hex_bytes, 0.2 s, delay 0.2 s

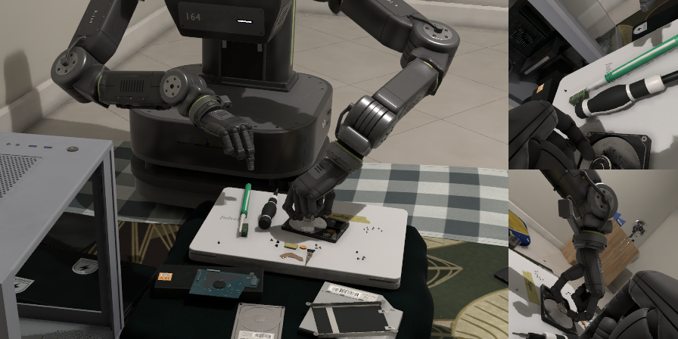R 5 596 1278, 35 85 -39, 57 -52 -63, 0, tips 18 37 67, 15 39 104, 5 36 62, -8 34 56, -19 32 50. L 109 651 1174, 0 100 0, 94 0 34, 10, tips 15 -23 90, 15 -54 92, 6 -38 54, -8 -35 48, -18 -35 43. Camera 891, 1 43 90, 100 -2 0

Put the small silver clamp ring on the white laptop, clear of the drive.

800800800800800800FFF8008008008008008008008008008008008008008008008318947C0800800800FFF800800800800800800800800800800800800800800800
